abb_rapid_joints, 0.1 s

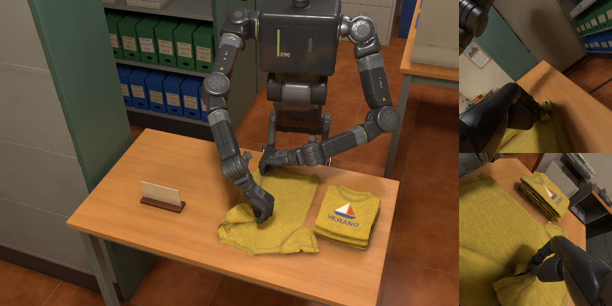R joints 74 7 -102 34 122 -55 -71, 577 -52 28, -1 -13 -99, 9 99 -13, 0, tips 15 42 124, 22 51 126, 8 51 125, -13 47 122, -28 49 109. L joints 33 22 -61 87 95 -52 -70, 335 -71 21, -8 -41 -91, 16 89 -42, 0, tips 14 -44 123, 22 -53 126, 5 -44 124, -12 -47 122, -28 -49 109. Torso joints 362. Base. Camera 1717 157 1260, -75 -20 -64, -22 98 -5
T_ROB_R: MoveAbsJ [73.8,7.4,-101.7,34.2,121.6,-55.3,-71.0], vmax, fine, tool0;
T_ROB_R: g_MoveTo 0.0;
T_ROB_R: Set_thumb [15.2,42.0,124.5];
T_ROB_R: Set_index [22.3,51.0,125.9];
T_ROB_R: Set_middle [7.6,50.6,125.0];
T_ROB_R: Set_ring [-12.9,47.4,122.0];
T_ROB_R: Set_little [-28.0,48.8,109.0];
T_ROB_L: MoveAbsJ [32.6,22.2,-60.7,87.3,94.8,-52.1,-70.0], vmax, fine, tool0;
T_ROB_L: g_MoveTo 0.0;
T_ROB_L: Set_thumb [14.4,-43.5,123.4];
T_ROB_L: Set_index [22.0,-52.5,126.3];
T_ROB_L: Set_middle [4.9,-44.3,123.6];
T_ROB_L: Set_ring [-12.3,-46.9,121.8];
T_ROB_L: Set_little [-27.9,-49.0,109.4];
Set_torso [361.6];
Set_base [0.0,0.0,0.0];

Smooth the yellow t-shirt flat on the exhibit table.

T_ROB_R: MoveAbsJ [73.6,7.1,-101.6,33.6,121.5,-55.3,-71.4], vmax, fine, tool0;
T_ROB_R: Set_thumb [21.8,85.9,96.3];
T_ROB_R: Set_index [17.6,24.6,111.7];
T_ROB_R: Set_middle [5.1,39.2,118.7];
T_ROB_R: Set_ring [-12.8,47.8,122.0];
T_ROB_R: Set_little [-27.9,49.4,109.0];
T_ROB_L: MoveAbsJ [32.3,22.0,-60.5,86.8,95.3,-52.2,-70.8], vmax, fine, tool0;
T_ROB_L: Set_thumb [21.7,-83.3,97.6];
T_ROB_L: Set_index [17.9,-23.2,111.2];
T_ROB_L: Set_middle [5.0,-34.9,117.5];
T_ROB_L: Set_ring [-12.2,-47.0,121.1];
T_ROB_L: Set_little [-27.8,-49.3,109.4];
